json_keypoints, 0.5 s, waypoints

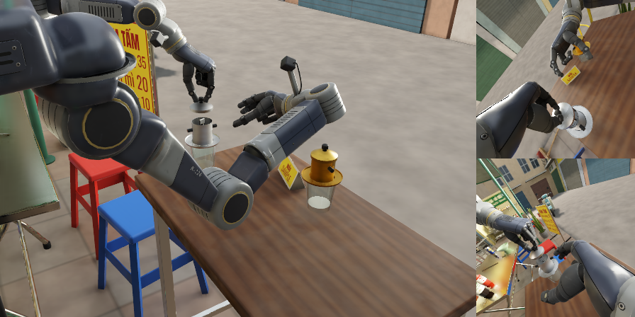R 538 -2 1021, -56 68 -47, 78 63 0, 80, tips 15 -1 124, 24 94 125, 6 94 125, -10 40 66, -21 39 59. L 524 137 1030, 0 0 -100, -75 66 0, 2, tips 15 -35 124, 16 -60 125, 7 -45 63, -10 -43 56, -22 -42 51. Base. Camera -131 -725 1437, 59 65 -48, 74 -67 0
{"right": {"points": [605.2, -84.6, 1077.5, 499.3, -34.1, 1021.1, 577.3, 29.2, 1020.8], "thumb": [14.9, -1.1, 124.3], "index": [23.5, 94.3, 125.0], "middle": [6.1, 94.4, 125.3], "ring": [-10.1, 40.3, 65.6], "little": [-21.2, 39.1, 59.3]}, "left": {"points": [524.7, 137.2, 1150.0, 516.3, 144.2, 1030.0, 532.6, 129.8, 1030.0], "thumb": [15.3, -35.3, 124.3], "index": [15.7, -59.6, 125.4], "middle": [6.5, -44.7, 62.6], "ring": [-9.8, -43.2, 55.5], "little": [-21.9, -41.9, 50.9]}, "base": [0.0, 0.0, 0.000]}

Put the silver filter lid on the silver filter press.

{"right": {"points": [605.3, -84.6, 1077.3, 499.4, -34.2, 1021.0, 577.5, 29.3, 1020.7], "thumb": [15.1, -1.6, 124.2], "index": [23.3, 94.6, 124.9], "ring": [-10.2, 40.0, 65.9], "little": [-20.9, 39.2, 59.3]}, "left": {"points": [524.4, 136.9, 1138.2, 518.0, 143.3, 1018.2, 533.1, 130.2, 1018.3], "thumb": [16.8, -47.1, 120.5], "index": [17.6, -47.7, 121.6], "middle": [6.5, -44.9, 63.3], "ring": [-9.9, -42.6, 55.7], "little": [-21.5, -41.9, 50.9]}}
